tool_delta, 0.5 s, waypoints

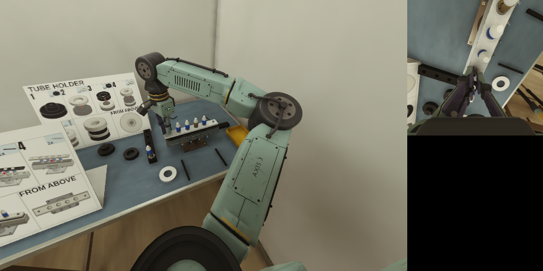R -151 370 431, 0 100 0, 70 0 -72, 5. Base. Head -16 43. Camera 494, 0 68 73, 100 0 0

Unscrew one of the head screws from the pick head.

R502499500500500362495 B500500500
